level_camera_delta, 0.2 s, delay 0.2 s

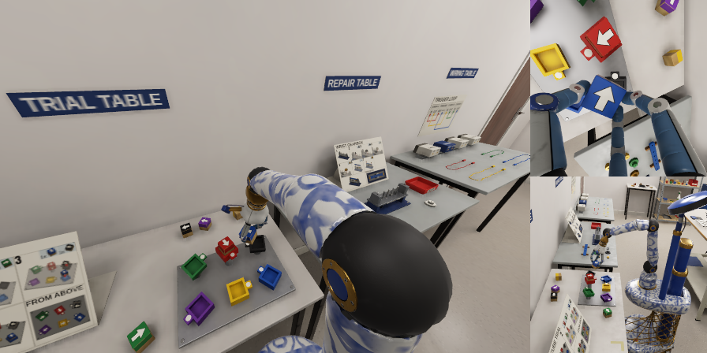R -51 478 464, -17 94 28, 40 -20 90, 36, tips 0 -52 146, 12 5 146, -12 5 146. Base. Camera 678, 0 50 87, 100 0 0

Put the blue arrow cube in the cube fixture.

R566543447491510510485t500505500i500497499m500496499 B500500500
